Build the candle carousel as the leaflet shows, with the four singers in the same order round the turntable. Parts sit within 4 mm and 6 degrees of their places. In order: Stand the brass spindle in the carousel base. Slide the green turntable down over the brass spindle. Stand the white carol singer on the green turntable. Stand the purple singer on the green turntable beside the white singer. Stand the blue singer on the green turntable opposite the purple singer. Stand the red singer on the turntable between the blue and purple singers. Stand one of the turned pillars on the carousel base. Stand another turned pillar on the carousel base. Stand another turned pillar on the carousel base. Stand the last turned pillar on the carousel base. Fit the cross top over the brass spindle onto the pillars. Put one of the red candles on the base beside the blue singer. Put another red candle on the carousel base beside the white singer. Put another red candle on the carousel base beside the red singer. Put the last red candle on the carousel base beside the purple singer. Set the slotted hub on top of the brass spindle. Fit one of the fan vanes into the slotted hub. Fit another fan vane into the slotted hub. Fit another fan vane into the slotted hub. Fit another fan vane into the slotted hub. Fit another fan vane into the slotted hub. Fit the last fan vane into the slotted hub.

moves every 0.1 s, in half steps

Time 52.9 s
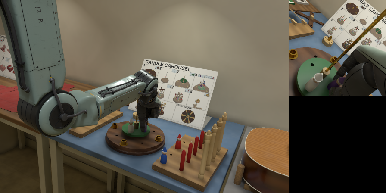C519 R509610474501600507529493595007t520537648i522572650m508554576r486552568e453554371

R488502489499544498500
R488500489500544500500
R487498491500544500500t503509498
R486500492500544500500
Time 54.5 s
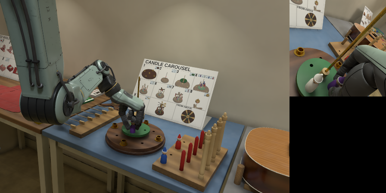C519 R499610471508600501600492497007t521537648i522572650m508554576r486552568e451553381

R495500503499512503500
hold
hold
R499500498
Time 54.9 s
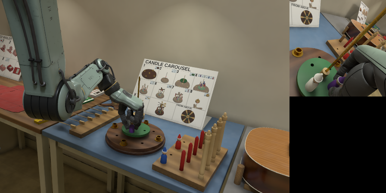C519 R498610471507600500599493491007t521537648i522572650m508554576r486552568e451552383

hold
Rt501507499i501493498
Rt500502499i500498499
R501498502t500499500i500501500
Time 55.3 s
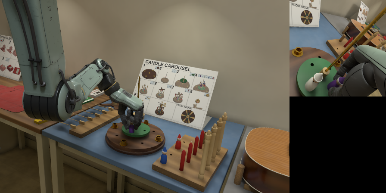C519 R498610471507600500599493491008t521536649i522572650m508554576r486552568e451552383

hold
Rt500499500i500501500
Ri500501500
Rt500497500i499503500
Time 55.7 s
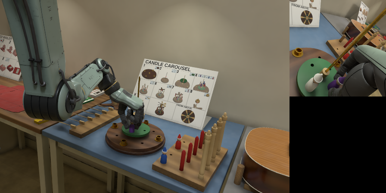C519 R498610471507600500599493491010t520535648i522575650m508554576r486552568e451552384

Rt500494500i499508500m500499503r500498503
R502498499t500493500i499509499m500497505r500497507
R502486499t499495500m500499509r500497508
R499470498t499499500i499503500m500499509r500498507
